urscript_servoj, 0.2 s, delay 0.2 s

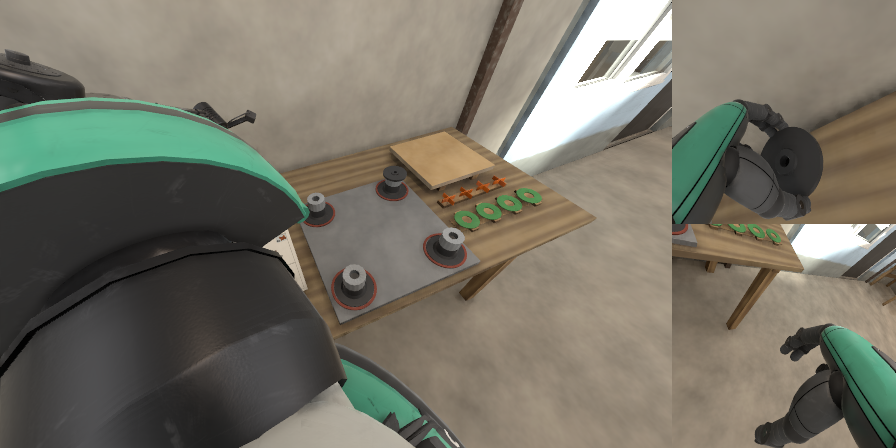R joints 26 106 -39 125 91 -32 4, 401 -337 217, 1 1 -100, 91 42 1, 84, tips 15 -3 124, 24 96 125, 6 96 125, -10 40 66, -22 39 59. L joints 66 112 -97 79 67 -39 71, 190 810 150, 0 1 -100, -14 -99 -1, 76, tips 14 -2 124, 24 -93 125, 6 -94 125, -10 -43 56, -22 -42 51. Torso joints 317. Base. Head 52 48. Camera 72 62 591, 37 53 -76, 79 -61 -4
servoj([0.4550, 1.8425, -0.6835, 2.1903, 1.5876, -0.5553, 0.0645]) # right
rq_move(31) # right
set_thumb([0.015, -0.003, 0.124]) # right
set_index([0.024, 0.096, 0.125]) # right
set_middle([0.006, 0.096, 0.125]) # right
set_ring([-0.010, 0.040, 0.066]) # right
set_little([-0.022, 0.039, 0.059]) # right
servoj([1.1482, 1.9545, -1.6921, 1.3716, 1.1744, -0.6862, 1.2350]) # left
rq_move(52) # left
set_thumb([0.014, -0.002, 0.124]) # left
set_index([0.024, -0.093, 0.125]) # left
set_middle([0.006, -0.094, 0.125]) # left
set_ring([-0.010, -0.043, 0.056]) # left
set_little([-0.022, -0.042, 0.051]) # left
set_torso([0.317])
set_base([0.000, 0.000, 0.0000])
set_head([0.9087, 0.8361])

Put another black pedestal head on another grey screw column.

rq_move(30) # right
set_middle([0.006, 0.097, 0.125]) # right
set_ring([-0.010, 0.041, 0.065]) # right
set_little([-0.021, 0.039, 0.059]) # right
servoj([1.1393, 2.0102, -1.5863, 1.5607, 1.1540, -0.7134, 1.1180]) # left
rq_move(91) # left
set_thumb([0.015, -0.016, 0.125]) # left
set_index([0.023, -0.087, 0.126]) # left
set_middle([0.006, -0.087, 0.125]) # left
set_ring([-0.010, -0.042, 0.056]) # left
set_little([-0.021, -0.042, 0.050]) # left
set_base([0.000, 0.000, -0.0005])
